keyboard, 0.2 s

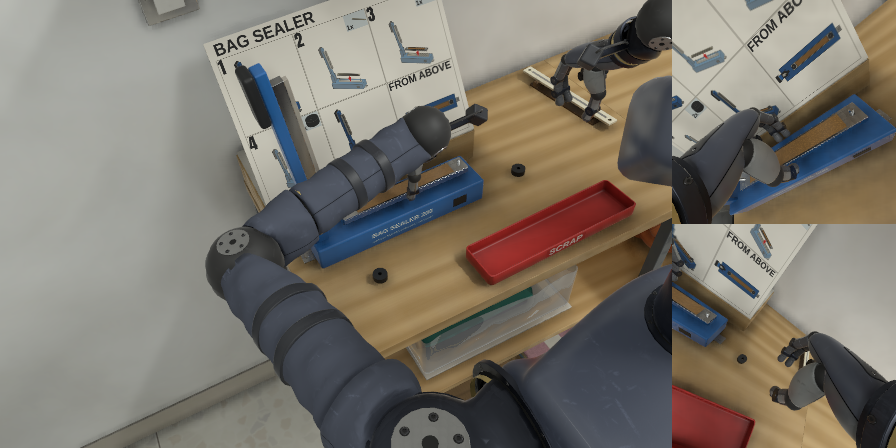R 320 638 787, 0 100 0, -42 0 91, 40, tips 15 20 124, 24 74 125, 7 74 125, -10 40 66, -21 39 60. L 26 728 732, 0 100 0, 42 0 -91, 44, tips 15 -17 124, 23 -77 126, 6 -76 125, -10 -40 66, -22 -39 59. Base. Camera 810, -9 74 66, 99 12 0

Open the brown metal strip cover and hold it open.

R> x1 L> f7 x3
